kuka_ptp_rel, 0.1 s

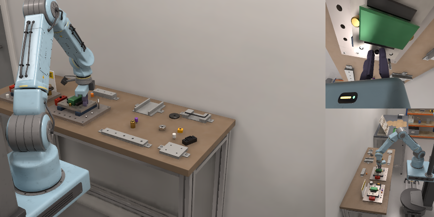R joints -32 37 -14 107 3 44 61, 519 187 55, 0 0 -100, 89 45 0, 13. Torso joints 530. Base. Camera -610 -850 743, 78 45 -43, 50 -87 0

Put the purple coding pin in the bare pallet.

PTP_REL {A1 -0.24, A2 -0.39, A3 -0.16, A4 -0.14, A5 -0.31, A6 0.62, A7 0.07}
